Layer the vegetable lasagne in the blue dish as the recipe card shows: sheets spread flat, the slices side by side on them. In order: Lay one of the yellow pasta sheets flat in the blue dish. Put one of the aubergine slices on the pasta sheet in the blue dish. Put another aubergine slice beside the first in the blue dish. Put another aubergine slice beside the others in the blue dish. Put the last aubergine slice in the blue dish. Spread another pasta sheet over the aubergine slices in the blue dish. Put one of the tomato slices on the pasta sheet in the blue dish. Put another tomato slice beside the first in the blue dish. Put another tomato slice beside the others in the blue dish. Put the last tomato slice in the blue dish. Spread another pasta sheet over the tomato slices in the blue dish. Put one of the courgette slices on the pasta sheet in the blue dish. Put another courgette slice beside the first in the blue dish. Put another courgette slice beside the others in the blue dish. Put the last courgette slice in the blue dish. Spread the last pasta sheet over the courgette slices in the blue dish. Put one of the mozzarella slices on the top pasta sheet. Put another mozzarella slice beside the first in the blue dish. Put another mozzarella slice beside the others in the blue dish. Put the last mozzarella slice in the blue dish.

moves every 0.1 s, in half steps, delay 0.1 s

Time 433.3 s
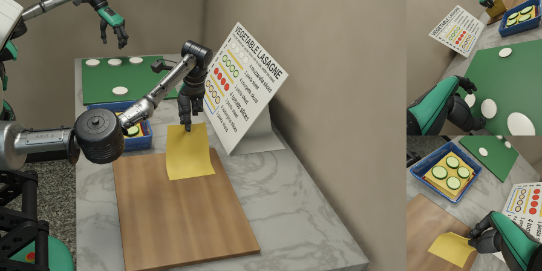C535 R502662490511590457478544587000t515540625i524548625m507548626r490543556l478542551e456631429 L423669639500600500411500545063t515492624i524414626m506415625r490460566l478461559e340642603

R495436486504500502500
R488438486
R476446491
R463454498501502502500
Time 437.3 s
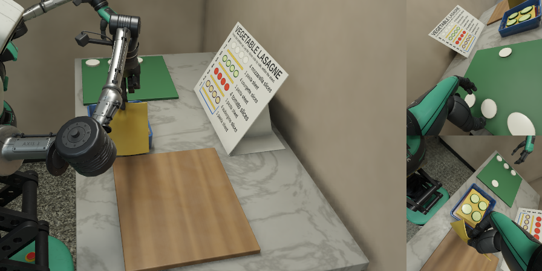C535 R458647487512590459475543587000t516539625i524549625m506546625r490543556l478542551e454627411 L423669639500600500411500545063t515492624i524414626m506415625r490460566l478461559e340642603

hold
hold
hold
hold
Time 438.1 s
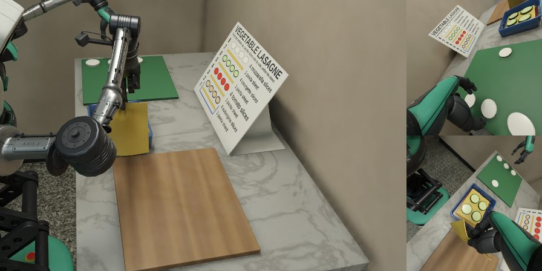C535 R458647487512590459475543587000t516539625i524549625m506546625r490543556l478542551e454627411 L423669639500600500411500545063t515492624i524414626m506415625r490460566l478461559e340642603

hold
hold
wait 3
R498502501500498500500
R500508503
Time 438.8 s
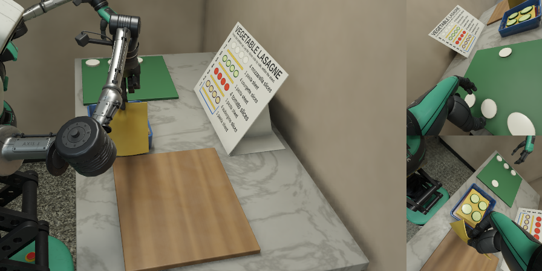C535 R458647487512590459475543587000t516539625i524549625m506546625r490543556l478542551e454627411 L423669639500600500411500545063t515492624i524414626m506415625r490460566l478461559e340642603

R498516507500498500500
R494522511500498500500e500502503
R492526521499498498500
R489526530497498497500
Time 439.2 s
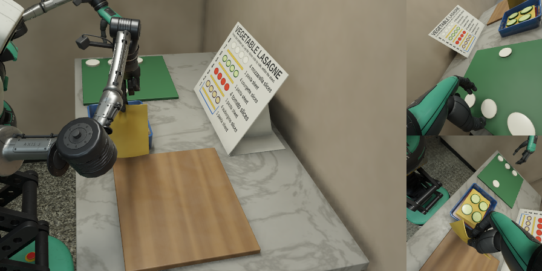C535 R458650488512590459473543586000t516539625i524549625m506546625r490543556l478542551e454628411 L423669639500600500411500545063t515492624i524414626m506415625r490460566l478461559e340642603

R489528536496498498500
R490524538496498498500
R490522538496498498500
R489522536496498498500
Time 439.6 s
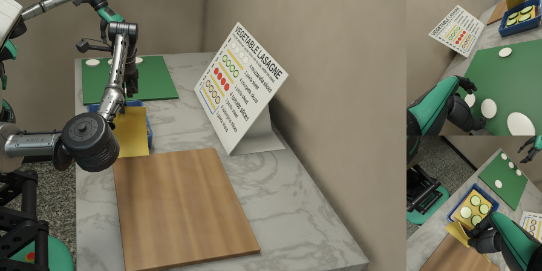C535 R456656494514589457473546585000t516539625i524549625m506546625r490543556l478542551e455628417 L423669639500600500411500545063t515492624i524414626m506415625r490460566l478461559e340641603

R489522536
R488522537496498498500
R488520537496500498500
R488522537496500498500
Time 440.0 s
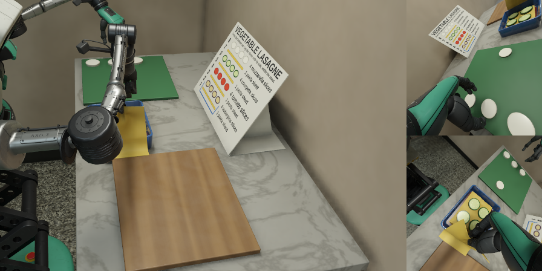C535 R454660502515588454472548583000t516539625i524549625m506546625r490543556l478542551e455629425 L423669639500600500411500545063t515492624i524414626m506415625r490460566l478461559e340641603

R488520537496500498500
R486518539496498498500e497494542
R488518537496498498500
R490522538496500498500
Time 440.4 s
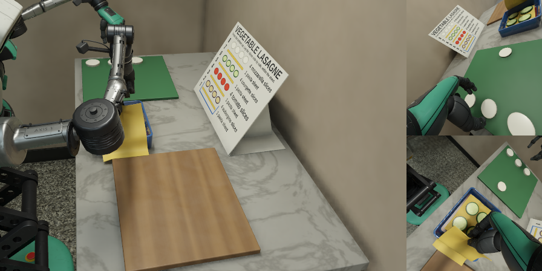C535 R451664510516586451472552581000t516539625i524549625m506546625r490543556l478542551e455629433 L423669639500600500411500545063t515492624i524414626m506415625r490460566l478461559e340641603

R489518539496500498500
R486520539
R486518539497500497500
R487520540
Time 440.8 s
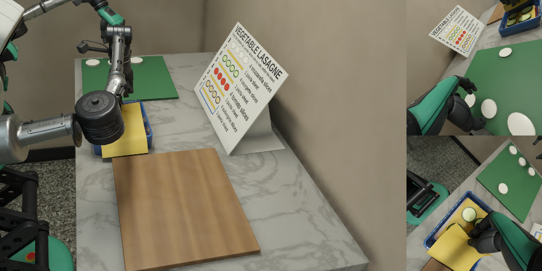C535 R449669518517584449473554579000t516539625i524549625m506546625r490543556l478542551e453630444 L423669639500600500411500545063t515492624i524414626m506415625r490460566l478461559e340642603

R489520539499500498500
R489520539
R488518537
R486516536
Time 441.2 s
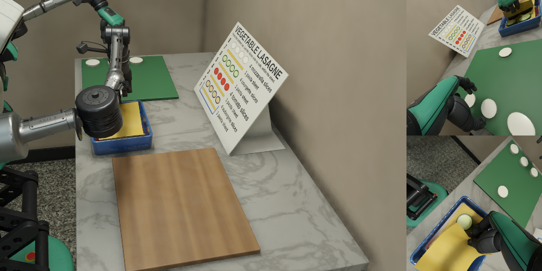C535 R447672525518583447473556579000t516539625i524549625m506546625r490543556l478542551e451631450 L423669639500600500411500545063t515492624i524414626m506415625r490460566l478461559e340642603

R488514529e487500527
R490512525e489498521
R492508518e492494515
R495510512501500502500e497496508
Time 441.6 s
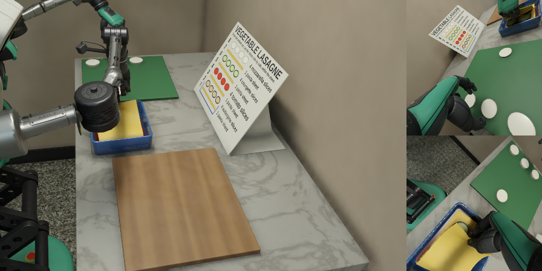C535 R444675532518583447473556579000t516539625i524549625m506546625r490543556l478542551e449631456 L423669639501600500411500545063t515492624i524414626m506415625r490460566l478461559e340641603

Re497492503
R500500503
hold
hold
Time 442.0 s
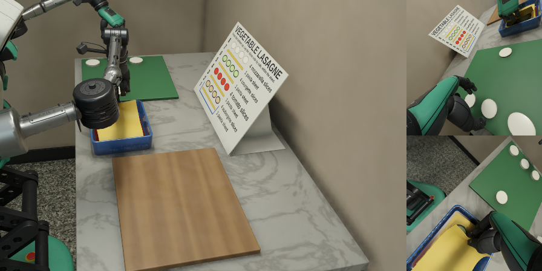C535 R444676533517583448473555579000t516539625i524549625m506546625r490543556l478542551e448630457 L423669639500600500411500545063t515492624i524414626m506415625r490460566l478461559e340641603

hold
hold
hold
hold
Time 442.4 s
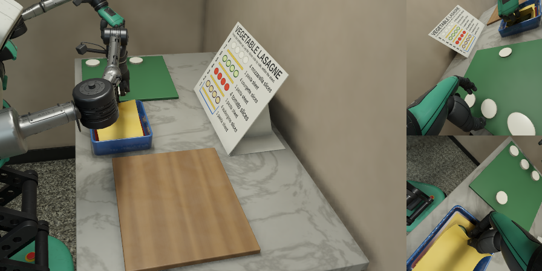C535 R444677534517583448473555579000t516539625i524549625m506546625r490543556l478542551e448630458 L423669639500600500411500545063t515492624i524414626m506415625r490460566l478461559e340641603

hold
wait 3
Rt502528487i496488494m499492494
Rt497492499i500506501m499506500
Rt497491500i499506502
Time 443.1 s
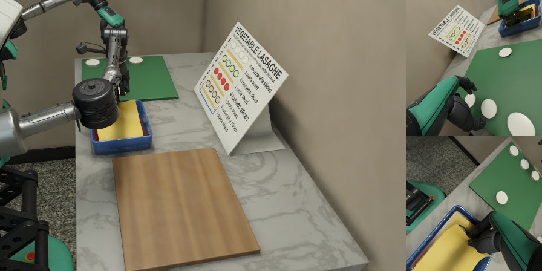C535 R444677533518584448473555579000t516539625i522549625m505546624r490543556l478542551e448630457 L423669639500600500411500545063t515492624i524414626m506415625r490460566l478461559e340641603

Rt497488500i499505501m499506500
Rt497485500i499506501m499507501
Rt497485499i499505501r500501500
Ri500505501
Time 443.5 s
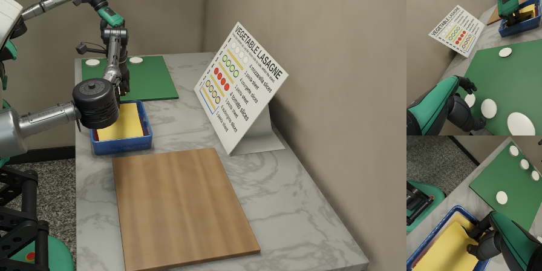C535 R444677533517584448473555579018t512522625i521554627m504555625r490543556l478542551e448630457 L423669639500600500411500545063t515492624i524414626m506415625r490460566l478461559e340641603

Ri500505501
Rt500499500i500505501
hold
Ri500505501
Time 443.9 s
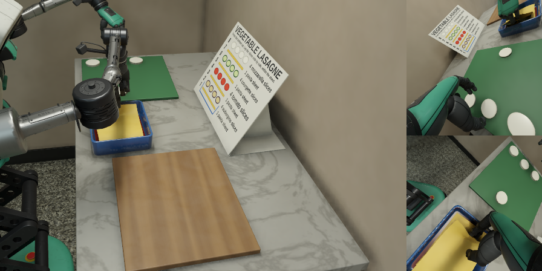C535 R444677533517584448473555579026t511517624i521558628m504557625r490543556l478542551e448630458 L423669639500600500411500545063t515492624i524414626m506415625r490460566l478461559e340641603

Ri501505501
Ri501505501
Ri501505501
Ri500505501
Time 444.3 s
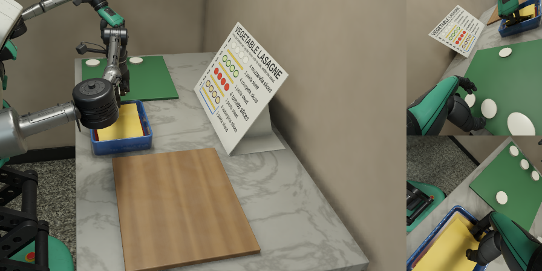C535 R444677533517584448473555579028t511517624i522563629m504557625r490543556l478542551e448630458 L423669639500600500411500545063t515492624i524414626m506415625r490460566l478461559e340641603

R498498501i500505501
R498496504i500505500
R497494508i500503500
R496492511i500498500
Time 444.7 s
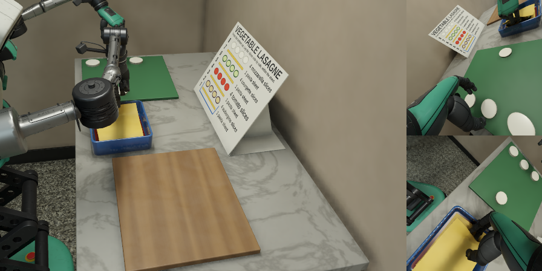C535 R443676534517584448473555579031t511517624i522568629m504557625r490543556l478542551e448630458 L423669639500600500411500545063t515492624i524414626m506415625r490460566l478461559e340641603

R495488515503500500500i500494499
R495484518i500496499e491484511
R498482515507500502500i500500499e495480504
R499484508508500503500i500498499e500482494
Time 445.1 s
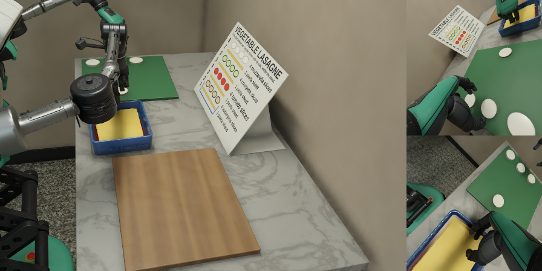C535 R443674537517584449473554580028t511517624i522564628m504557625r490543556l478542551e446628460 L423669639500600500411500545063t515492624i524414626m506415625r490460566l478461559e340641603

R500484503510500502500i499495499e504488486
R498486501510500502500i499494498
R498488501508500503500
R498490501508500503500i500497499
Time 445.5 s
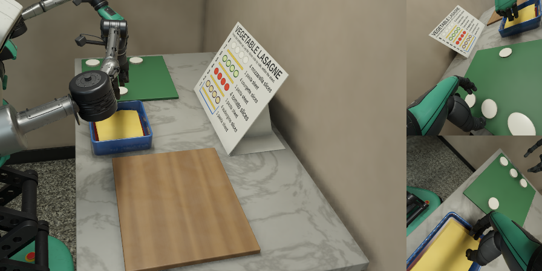C535 R442671539515588455472547583026t511517624i521558626m504557625r490543556l478542551e447626458 L423669639500600500411500545063t515492624i524414626m506415625r490460566l478461559e340641603

R498490501
R500492500504500502500
hold
hold
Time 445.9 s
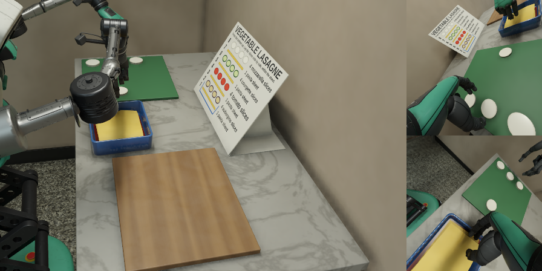C535 R442669539514590458471544585025t511517624i521557626m504557625r490543556l478542551e447626457 L423669639500600500411500545063t515492624i524414626m506415625r490460566l478461559e340641603

hold
R502490496503500500500t502506500i501504500m501505500r500498504l501498504
R504478489507502502500t504506500i503513500m502515500r500497510l501497509 L499502498
R510464475511502504500t504499500i502515500m502518500 L499506498
R517456459514504504500t502490500i501520500m501519500 L499508498
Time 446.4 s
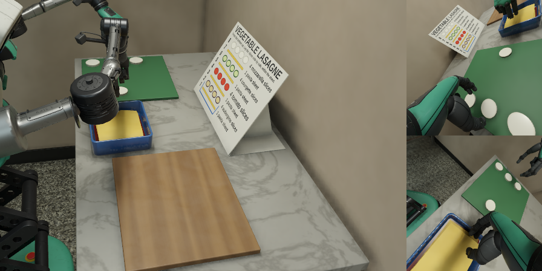C535 R443667538513591461471541586029t514522624i523565626m505566625r490540563l479539557e449625453 L423669639500600500411500545063t515492624i524414626m506415625r490460566l478461559e339641603

R527454437515506505500t501485500i501520500m501518500l500500501 L500510500
R534460417515506505500t500483500i500520500m500518500e527498397 L501512502
R537472406515506505500t500482500i500519499m500518500e522506385 L501514502
R538482400514508504500t500483499i500514500m500518500e515514383 L502514499
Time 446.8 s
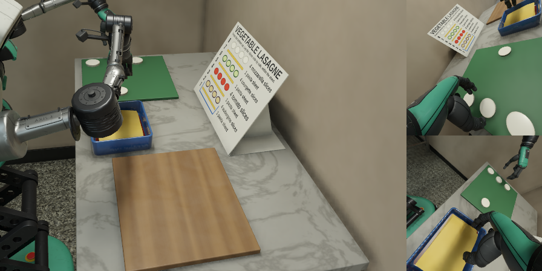C535 R447659527510595470473532591065t515507624i524587626m506587625r490540566l479539560e453625439 L423671639500600500411500545063t515492624i524414626m506415625r490460566l478461559e339641603

R535486400512508505500t500487498i500509499m500513499e503518385 L500510500
R534492399511508504500i500506499m500507500 L499516498
R532486400511508504500i500504499m500503500 L500512500
R532492397511508504500 L499518498
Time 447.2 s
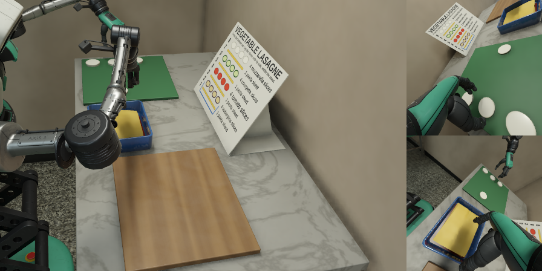C535 R454656508506598479477522595096t515489623i524601626m506605625r490540566l479539560e455628416 L423674640501600500411500545063t515492624i524414626m506415625r490460566l478461559e339641603

R536490402510510505500 L500514500
R540494406508512503500e468516409 L500514500
R544496411507512502500e466512418 L498514501
R547500411507514502500e461512425 L497514500
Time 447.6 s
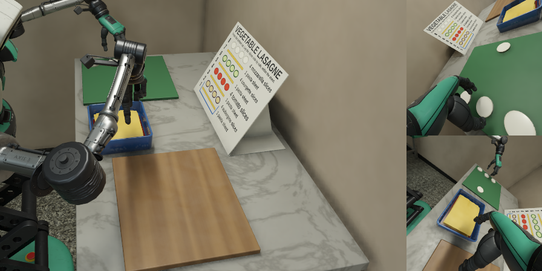C535 R462655486503599487485513598096t515488623i524604625m506606625r490540566l479539560e448634391 L423678639500600500411500545063t515492624i524414626m506415625r490460566l478461559e338642603

R551498410507516502500 L499512498
R550496406506516500500 L499510498
R550500406506516500500 L499516498
R552498407506516500500 L500514500
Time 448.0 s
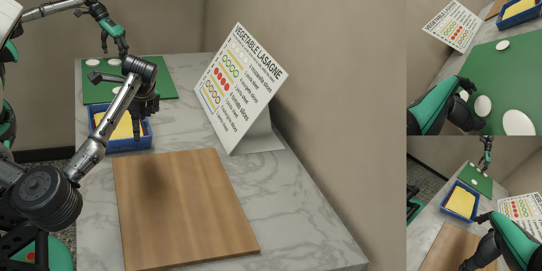C535 R471655470501600492494508599096t515488623i524604625m506606625r490540566l479539560e441636381 L423680639500600500411500545063t515492624i524414626m506415625r490460566l478461559e337641603

R552498407507516499500 L500514500
R549500410507516499500 L500514500
R542500421506514500500 L500512497
R535500437504512502500 L500508497
